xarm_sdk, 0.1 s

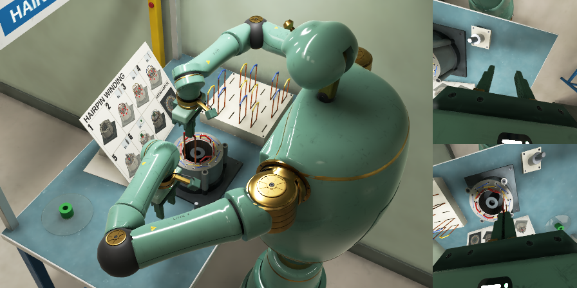R 395 -28 264, 1 0 -100, -1 100 0, 2. L 329 207 221, -1 0 -100, 0 100 0, 44. Base. Camera -148 823 1334, 31 -59 -74, -87 -49 2
right.set_servo_cartesian([394.9, -27.5, 263.8, -179.8, 0.3, -179.6])
right.set_gripper_position(19)
left.set_servo_cartesian([328.7, 207.2, 221.2, -179.8, -0.4, -180.0])
left.set_gripper_position(339)
base.move(0.0, 0.0, 0.0)

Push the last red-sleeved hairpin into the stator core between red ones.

right.set_servo_cartesian([398.6, -29.1, 262.3, -179.8, 0.3, -179.6])
right.set_gripper_position(4)
left.set_servo_cartesian([328.7, 206.9, 221.2, -179.9, -0.4, -180.0])
base.move(0.0, 0.1, 0.0)
